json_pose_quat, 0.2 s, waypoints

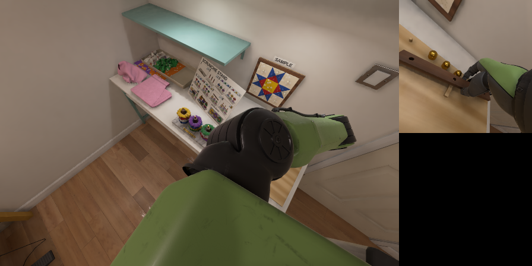R -203 -667 801, -12 4 -99, -17 -99 -2, 39, tips 14 40 125, 24 76 128, 4 112 125, -10 41 66. Base. Head -58 60. Camera 85 -57 1562, 26 -42 -87, -85 -53 0
{"arm": {"position": [-0.203, -0.667, 0.801], "rotation": [0.017, -0.995, 0.082, 0.060], "gripper": 0.039, "thumb": [0.014, 0.040, 0.125], "index": [0.024, 0.076, 0.128], "middle": [0.004, 0.112, 0.125], "ring": [-0.010, 0.041, 0.066]}, "base": [0.000, 0.000, 0.000], "head": [-1.012, 1.049]}

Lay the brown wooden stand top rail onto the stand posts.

{"arm": {"rotation": [0.018, -0.995, 0.082, 0.061], "gripper": 0.024, "thumb": [0.018, 0.058, 0.118], "index": [0.022, 0.059, 0.125]}, "head": [-1.009, 1.047]}
